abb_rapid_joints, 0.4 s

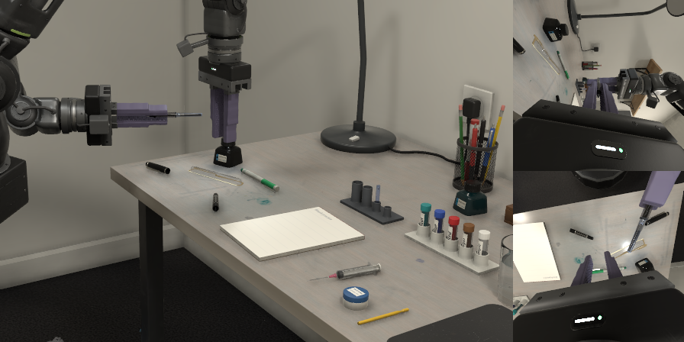R joints 58 11 21 103 -24 56 14, 377 -519 863, 0 -1 -100, 65 76 -1, 28. L joints -25 73 26 109 155 59 44, 373 -393 890, 35 -94 0, -24 -9 97, 10. Torso joints 480. Camera -1156 -909 1348, 92 19 -33, 22 -98 3
T_ROB_R: MoveAbsJ [58.4,10.5,20.6,102.8,-23.8,56.4,13.6], vmax, fine, tool0;
T_ROB_R: g_MoveTo 28.0;
T_ROB_L: MoveAbsJ [-25.0,72.8,25.7,109.3,154.8,58.9,44.4], vmax, fine, tool0;
T_ROB_L: g_MoveTo 10.1;
Set_torso [480.4];

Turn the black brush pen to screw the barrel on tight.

T_ROB_R: MoveAbsJ [62.6,9.7,20.7,109.0,-25.0,50.7,-17.0], vmax, fine, tool0;
T_ROB_L: MoveAbsJ [-25.0,72.8,25.7,109.2,154.8,58.8,44.4], vmax, fine, tool0;
T_ROB_L: g_MoveTo 6.8;
